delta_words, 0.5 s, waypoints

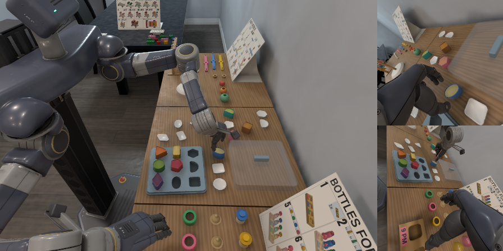R -125 547 186, 0 100 0, 68 0 73, 96, tips 15 -12 123, 21 106 124, 4 106 125, -13 107 122, -28 104 102. L 108 669 605, 0 100 0, -49 0 -87, 50, tips 15 -14 125, 24 -79 125, 6 -79 125, -10 -40 66, -22 -40 59. Camera 759, -1 68 73, 100 2 0

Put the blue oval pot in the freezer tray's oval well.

R right 0 L right 11 down 52 away 4 ccw 3 open 1t500500500i500500500m500500500r500500500l500500500
